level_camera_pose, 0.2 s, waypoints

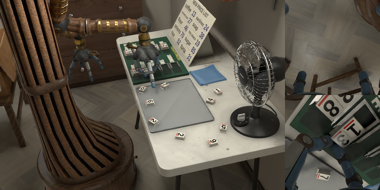R -53 998 1572, 0 100 -1, 98 0 21, 6, tips 0 -13 179, 145 0 159, 0 13 178, -146 0 158. L -477 1207 1982, 0 100 0, 44 0 -90, 195, tips 0 110 179, 110 0 179, 0 -110 179, -110 0 179. Base. Camera 1774, -5 58 81, 100 8 0
R487749643500600499598500521006t500500500i500500500m500500500r500500500 L381802746500600500544500410195t500500500i500500500m500500500r500500500 B500500500

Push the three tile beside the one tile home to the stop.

R486750646500600500598500520007i502500498m500501500 L381802745500600500544500410195
